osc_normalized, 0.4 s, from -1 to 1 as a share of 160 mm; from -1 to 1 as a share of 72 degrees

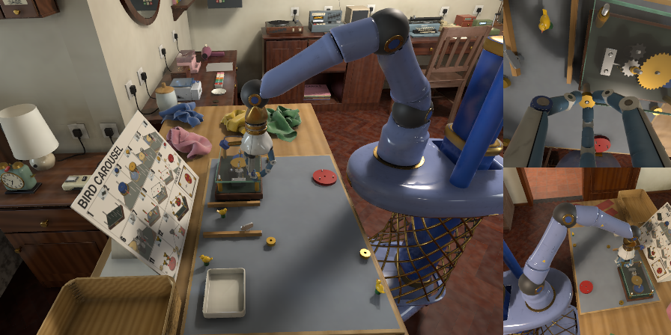R 541 118 98, 0 0 -100, -36 -93 0, 17, tips 0 -17 145, 15 9 146, -12 9 145. Base. Camera 556 849 648, 0 -81 -58, -100 2 -3

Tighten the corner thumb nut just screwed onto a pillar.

[0.001, 0.000, -0.004, 0.000, 0.000, -0.162, 0.97, 0.000, -0.033, 0.026, 0.041, 0.022, 0.040, -0.044, 0.014, 0.042, 0.000, 0.000, 0.000]
